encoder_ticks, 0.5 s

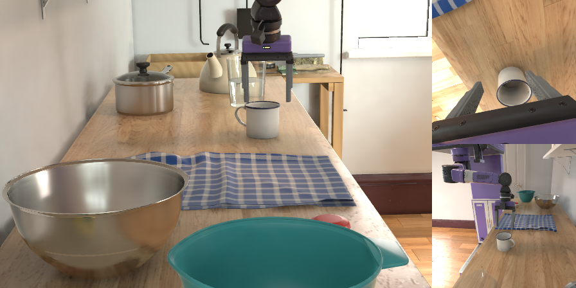R joints -13 85 -97 82 -106 85 -77, 734 452 113, 22 -3 -98, 11 99 -1, 87. Torso joints 545. Camera -946 603 424, 97 -2 -25, -2 -100 -2
1902,3018,940,2984,839,3016,1175,87,545

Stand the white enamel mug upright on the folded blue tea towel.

1905,3024,965,2878,920,2993,848,110,544
